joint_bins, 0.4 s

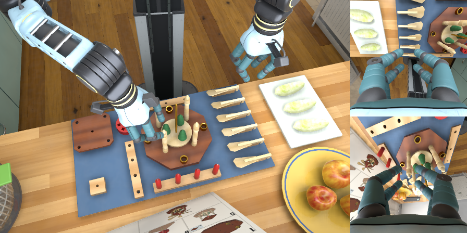R joints 85 20 -78 66 -86 83 51, 579 -35 175, 3 34 -94, -99 10 1, 26, tips 19 -21 131, 19 21 131, -19 21 131, -19 -22 131. L joints 109 51 -98 103 -77 93 -28, 470 212 230, 0 0 -100, 18 -98 1, 20, tips 19 18 131, 19 -18 131, -19 -17 131, -19 18 131. Torso joints 787. Base. Camera 886 -4 738, -51 4 -86, 8 100 0

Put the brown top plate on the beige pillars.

129 131 129 130 129 129 127 60 128 128 128 128 128 128 128 128 128 128 128 128 128 128 128 128 128 128 128 46 128 128 128 128 128 128 128 128 128 128 128 128 128 128 128 128
